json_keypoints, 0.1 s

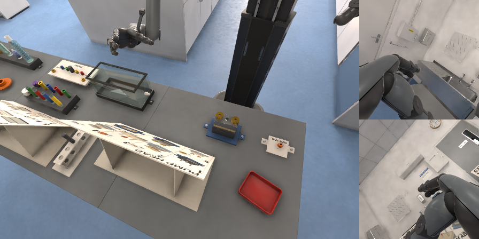R 468 -254 1079, 29 94 17, 84 -34 42, 96, tips 17 -13 122, 29 106 123, 6 107 125, -18 107 121. L 441 284 1270, 92 -4 -38, -12 -98 -17, 96, tips 17 13 122, 29 -106 123, 6 -107 125, -18 -107 121. Base. Camera 783 196 1420, -39 -37 -85, -58 81 -8
{"right": {"points": [432.3, -366.6, 1059.3, 418.9, -234.0, 1054.5, 516.4, -273.2, 1103.7], "thumb": [16.9, -12.6, 122.0], "index": [29.1, 106.0, 123.5], "middle": [5.6, 106.9, 124.6], "ring": [-18.0, 106.8, 121.1]}, "left": {"points": [330.5, 289.3, 1315.7, 434.7, 227.4, 1260.4, 448.1, 340.9, 1280.3], "thumb": [16.9, 12.6, 122.0], "index": [29.1, -105.9, 123.5], "middle": [5.6, -106.9, 124.6], "ring": [-18.0, -107.0, 121.0]}, "base": [0.0, 0.0, 0.000]}

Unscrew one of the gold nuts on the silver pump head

{"right": {"points": [437.7, -366.8, 1057.2, 424.3, -234.2, 1052.5, 522.0, -273.4, 1101.2]}, "left": {"points": [337.2, 289.2, 1313.9, 441.1, 227.3, 1258.1, 454.7, 340.7, 1277.9]}}
